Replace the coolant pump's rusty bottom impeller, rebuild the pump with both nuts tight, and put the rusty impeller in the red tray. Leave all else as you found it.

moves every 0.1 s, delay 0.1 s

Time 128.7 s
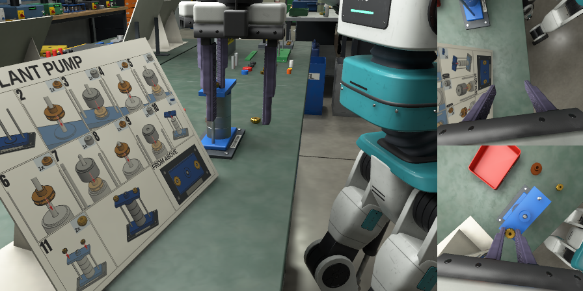C521 R499556475500600499595500531032e521480546 L509553409500600500598500478076e572490367

hold
hold
R500499500500496500500
R500499500500477500500
R499500500500456500500
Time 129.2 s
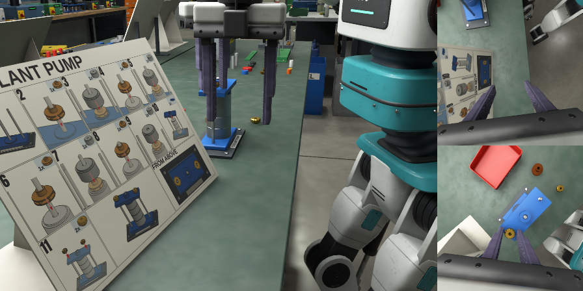C521 R499556475500600500589500546035e521480546 L509553409500600500598500478076e572490367

R500500500500447500500e497507502
R500500501500446500500
R500500500500446500500
R500500500500446500500
R500500500500446500500
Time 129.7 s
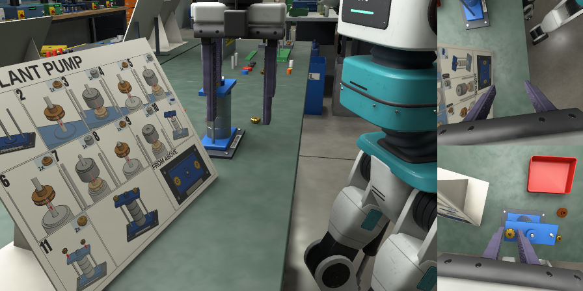C521 R499556475501600500508500600035e519485547 L509553409500600500598500478076e572490367

R500500500500446500500
R500500500499446500500
R500501500499446500500
R500500500500446501500
R500500500500446500500
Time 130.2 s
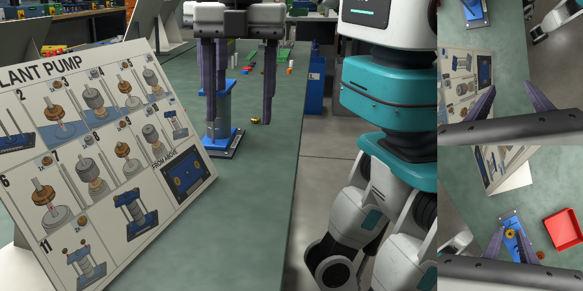C521 R499556475500600500418500558035e517491548 L509553409500600500598500478076e572490367

R500500500500446500500e499503499
R500501500500446500500
R500500500500445500500
R500500500500446500500
R500500500500446501500
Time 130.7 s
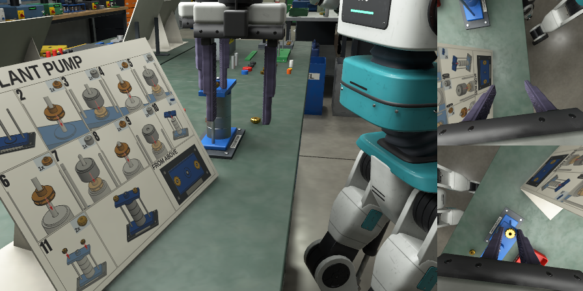C521 R498556475500600500409500459035e516494548 L509553409500600500598500478076e572490367

R500500500500446500500
R500500500500446500500
R500500500500446500500
R500500500500446500500
R500500500500446500500
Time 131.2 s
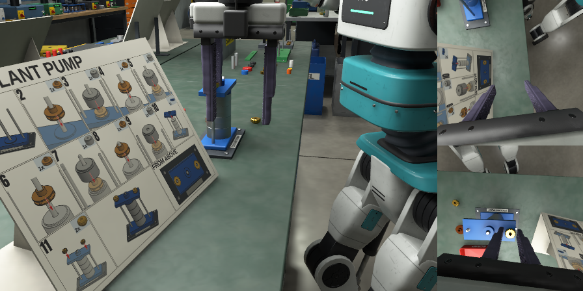C521 R498556475500600500488500401035e516497548 L509553409500600500598500478076e572490367

R500500500500445501500
R500501500500449501500
R500500500500469500500
R500500500501489500500
R500500500
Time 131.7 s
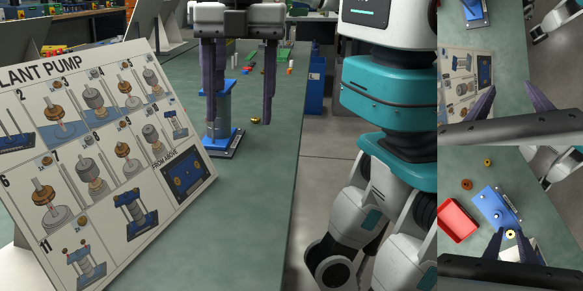C521 R498556475500600500555500416035e515499547 L509553409500600500598500478076e572490367

hold
R500500500500501500465
hold
hold
hold
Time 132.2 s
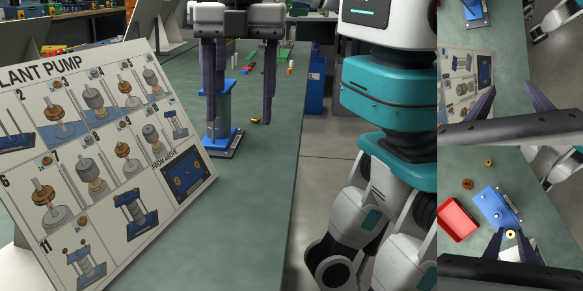C521 R499556475500600500554500416027e515499547 L509553409500600500598500478076e572490367

hold
hold
R500500500500504500500e501496501
R500500500500523500500
R500500500500543500500
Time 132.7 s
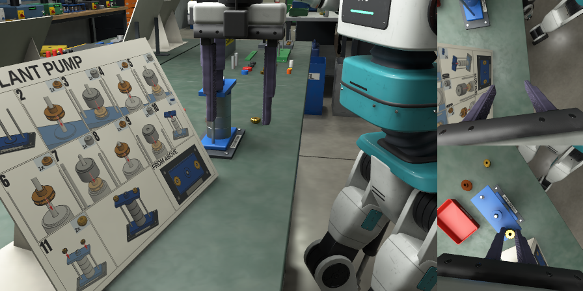C521 R499556475500600500541501409026e515498547 L509553409500600500598500478076e572490367

R500500501500552500500
R500500501500554500500
R500500501500554500500
R500500501500554500500
R500500501500555500500
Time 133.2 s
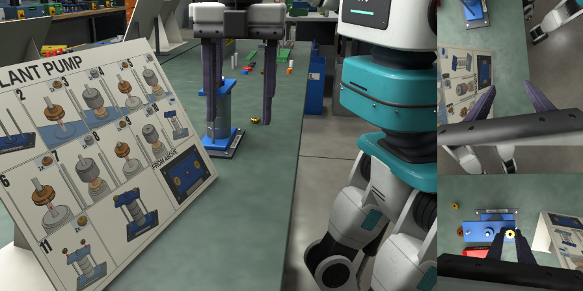C521 R499556475500600501445500417026e516496547 L509553409500600500598500478076e572490367

R500500501500555500500e502491501
R500500501500554500500
R500500501500554500500
R500500501500554500500
R500500501500554500500
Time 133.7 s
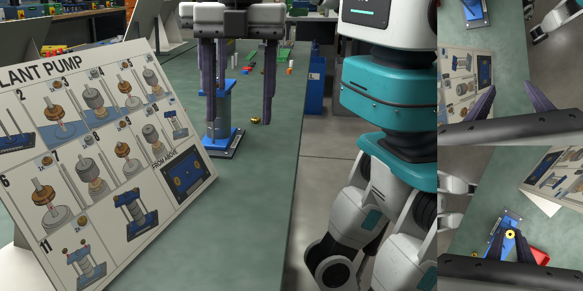C521 R498556475500600500400500505026e517492547 L509553409500600500598500478076e572490367

R500500501500555500500
R500500501500555500500
R500500501500554500500
R500500501500554500500e503490500
R500500500500554500500
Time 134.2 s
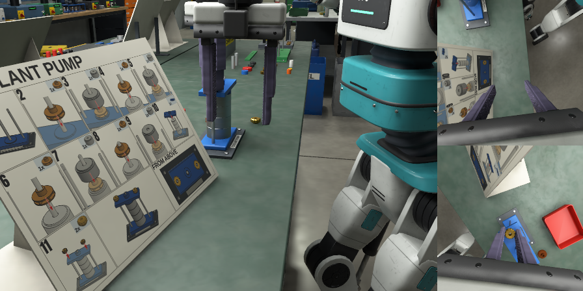C521 R498556475500600500454500589026e518489548 L509553409500600500598500478076e572490367

R500500500500554500500
R500500500500554500500
R500500500500554500500
R500500500500555500500
R500500500500555500500e505488499
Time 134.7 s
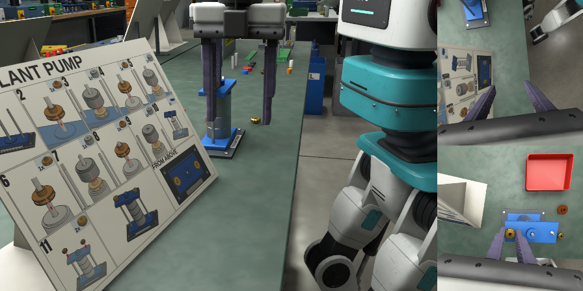C521 R498556475500600500553500585026e520484547 L509553409500600500598500478076e572490367

R500500500500554500500
R500500500500550500500
R500500500500531500500
R500500500500511500500
hold
